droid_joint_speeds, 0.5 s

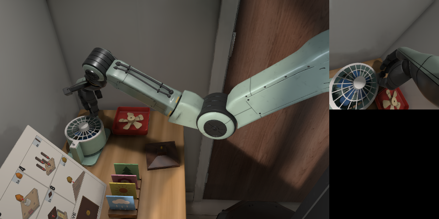R joints 15 37 77 -22 -84 36, 752 -238 866, 0 1 -100, 59 -81 0, 27, tips 19 33 149, 31 79 150, 8 79 150, -13 48 79. Torso joints 581. Base. Camera 468 411 1426, 3 -76 -65, -100 -4 0

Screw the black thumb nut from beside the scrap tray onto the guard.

[0.26, -0.05, 0.08, 0.90, 0.20, -1.42, 0.77, 0.000, 0.000, 0.000, 0.000, 0.000, 0.000, 0.000, 0.000, 0.000, 0.000, 0.000, 0.000, 0.000, 0.000, 0.000, 0.000]
